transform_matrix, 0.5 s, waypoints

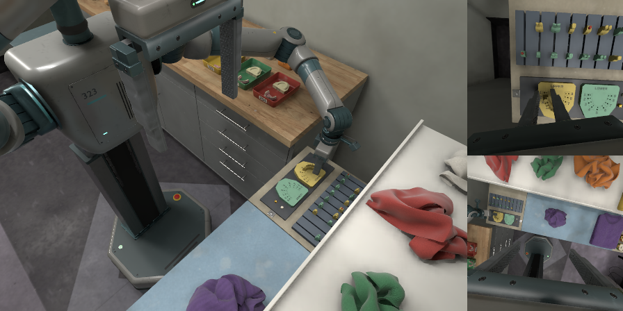R 520 -54 650, 0 0 -100, 0 -100 0, 128. L 573 464 37, 0 0 -100, 12 -99 0, 28. Base. Camera 750 -243 914, -41 48 -77, 76 65 0
right matrix: 1.000 0.000 -0.002 0.520 0.000 -1.000 -0.002 -0.054 -0.002 0.002 -1.000 0.650; gripper: 0.128
left matrix: 0.993 0.122 -0.005 0.573 0.122 -0.993 -0.001 0.464 -0.005 0.000 -1.000 0.037; gripper: 0.028
base: 0.000 0.000 0.000

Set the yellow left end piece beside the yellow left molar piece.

right matrix: 1.000 -0.001 -0.001 0.520 -0.001 -1.000 -0.001 -0.055 -0.001 0.001 -1.000 0.650
left matrix: 0.951 0.309 -0.004 0.585 0.308 -0.951 -0.002 0.442 -0.004 0.001 -1.000 0.067
base: 0.001 0.000 -0.001
